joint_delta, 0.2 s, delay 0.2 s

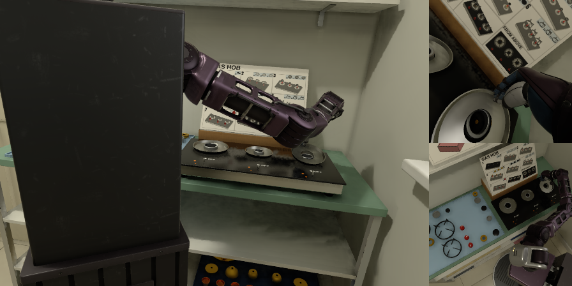R joints -42 54 71 67 84 -68 -43, 202 -682 105, 7 -2 -100, 96 -29 7, 0, tips 13 35 104, 19 45 105, 5 46 105, -9 35 47, -18 35 43. Torso joints 712. Base. Camera -561 -5 417, 87 -37 -33, -37 -93 6

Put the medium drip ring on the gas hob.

R506507492494499503501500t502516493i499492497m499493497r500500500l501499501 B500500500
